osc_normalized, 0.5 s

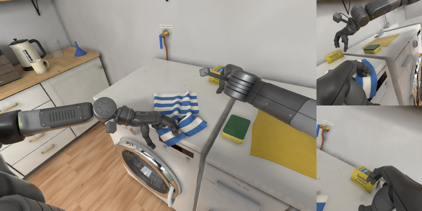R 709 184 85, 42 35 -84, 88 8 47, 59, tips 15 10 124, 24 84 126, 7 84 125, -10 40 66, -21 39 60. L 406 268 2, 7 -47 -88, -77 54 -34, 76, tips 15 -1 124, 24 -92 125, 6 -91 125, -10 -40 66, -22 -39 60. Head 36 32. Camera 147 56 426, 59 50 -63, 58 -81 -9

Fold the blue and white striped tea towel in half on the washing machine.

[-0.103, 0.020, -0.003, -0.009, 0.024, 0.014, -0.22, 0.000, 0.000, 0.000, 0.000, 0.000, 0.000, 0.000, 0.000, 0.000, 0.000, 0.000, 0.000, 0.000, 0.000, 0.000, 0.040, 0.040, 0.200, 0.011, -0.013, 0.046, -0.30, 0.000, -0.041, 0.000, 0.000, 0.048, 0.001, 0.008, -0.003, -0.001, 0.000, 0.000, 0.000, 0.000, 0.000, 0.000, 0.000, 0.000]
